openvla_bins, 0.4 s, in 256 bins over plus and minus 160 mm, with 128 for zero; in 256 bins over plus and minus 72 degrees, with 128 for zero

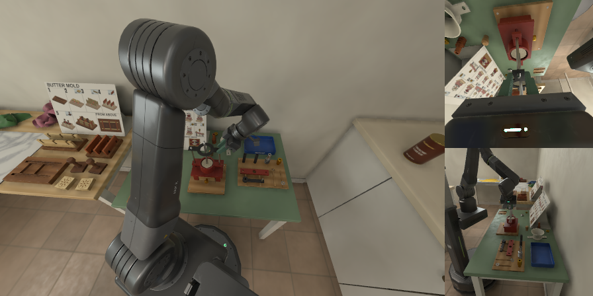R -10 2 680, -59 47 66, -9 77 -63, 25. Base. Head -61 50. Camera 775, 0 -64 -77

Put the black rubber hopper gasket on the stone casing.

128 132 133 128 128 128 1 128 128 128 128 128
